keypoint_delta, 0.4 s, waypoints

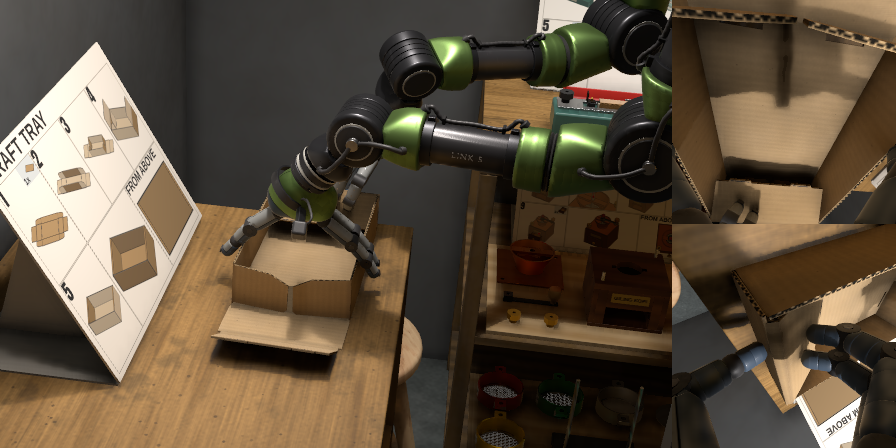R 51 775 1456, -42 84 -34, -16 -44 -88, 29, tips 0 -23 130, 12 26 133, -12 21 131. L -4 787 1303, 1 99 14, -99 0 12, 126, tips 0 101 128, 12 -100 130, -12 -97 132. Camera 1642, 3 48 87, 100 -6 0

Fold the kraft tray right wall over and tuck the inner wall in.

R494510471511505559511532559t500501499i500494499m500500500 L501506500500501500501499501t500499501i500500499m500505504
